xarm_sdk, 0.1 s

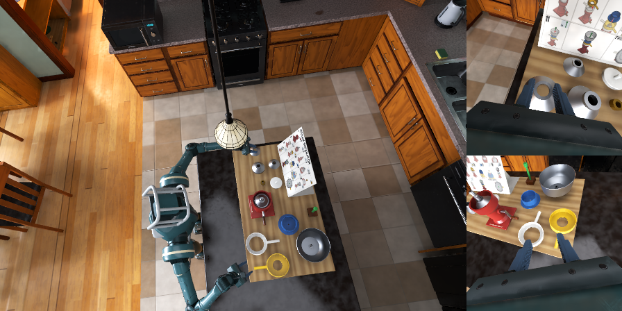R 422 -344 1219, 64 30 -70, 42 -91 -1, 49. L 612 468 1032, 74 0 -67, -1 -100 0, 37. Base. Camera 446 -385 2900, 0 41 -91, 99 -15 -7
right.set_servo_cartesian([422.0, -344.0, 1218.8, -179.4, -45.2, 24.4])
right.set_gripper_position(381)
left.set_servo_cartesian([612.3, 468.1, 1032.1, -179.6, -48.0, -0.8])
left.set_gripper_position(283)
base.move(0.0, 0.0, 0.0)

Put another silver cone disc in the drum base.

right.set_servo_cartesian([421.9, -344.1, 1218.7, -179.4, -45.2, 24.4])
left.set_servo_cartesian([612.5, 466.2, 1034.1, -179.7, -48.0, -0.8])
left.set_gripper_position(0)
base.move(-0.3, 0.2, 0.0)
